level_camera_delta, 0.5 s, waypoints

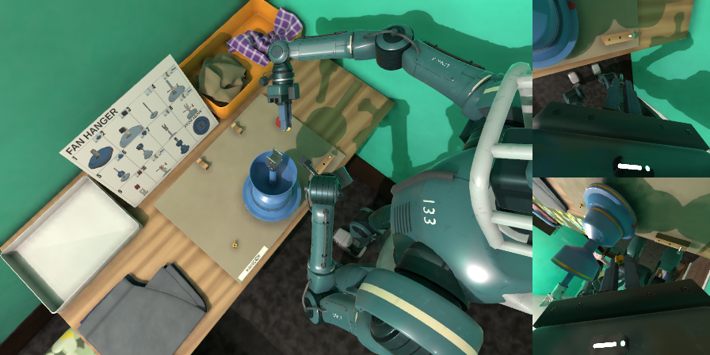R 62 866 440, 9 58 -81, 56 65 52, 12. L 193 867 262, 30 88 36, 81 -43 39, 9. Base. Camera 1059, 0 95 30, 100 0 0

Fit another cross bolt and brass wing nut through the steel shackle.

R499396449464493550488 L415411415533485452492
